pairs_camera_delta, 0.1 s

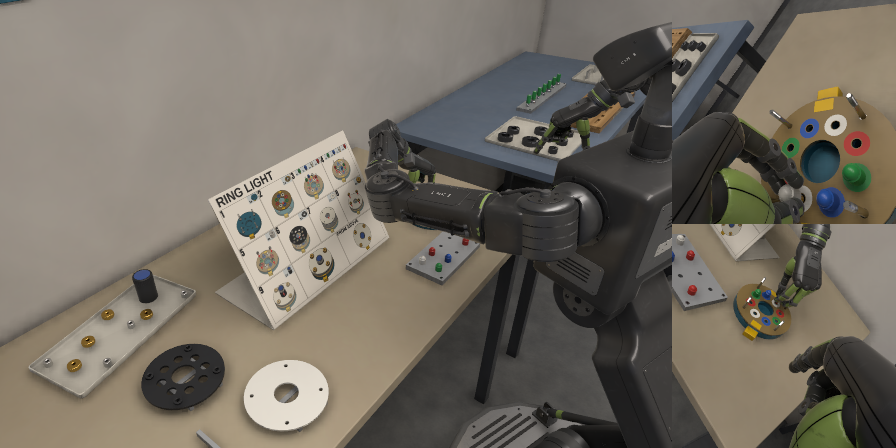R 568 -183 1291, 1 84 54, -98 -11 19, 72, tips 15 -12 123, 15 105 124, 7 44 75, -10 40 66, -21 39 60. L 232 -78 1416, 3 83 56, -94 22 -27, 7, tips 14 -34 124, 24 -54 125, 6 -58 126, -10 -43 56, -22 -42 51. Base. Camera 1614, -2 -83 -55

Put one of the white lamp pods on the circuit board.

R: position x=+0 y=+0 z=+0 rotation rx=+0.0 ry=+0.0 rz=+0.0 grip=+1 thumb thumb_x=+1 thumb_y=+0 thumb_z=+0 index index_x=+0 index_y=+0 index_z=+1 middle middle_x=+0 middle_y=+0 middle_z=+0 ring ring_x=+0 ring_y=+0 ring_z=+0 little little_x=+0 little_y=+0 little_z=+0 | L: position x=+0 y=+3 z=+2 grip=-7 thumb thumb_x=-1 thumb_y=-13 thumb_z=-4 index index_x=-1 index_y=+3 index_z=-1 middle middle_x=+0 middle_y=+10 middle_z=-5 ring ring_x=+0 ring_y=+0 ring_z=+0 little little_x=+0 little_y=+0 little_z=+0 | base forward=+0 left=+0 turn_left=+0.0
